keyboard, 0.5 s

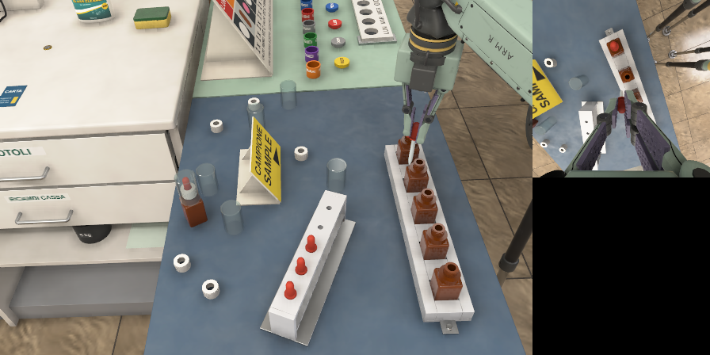R 202 526 616, -1 100 -1, 92 1 -40, 10. Base. Camera 715, -6 71 70, 100 8 0

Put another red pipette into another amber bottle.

> d22 f10 w16 x2
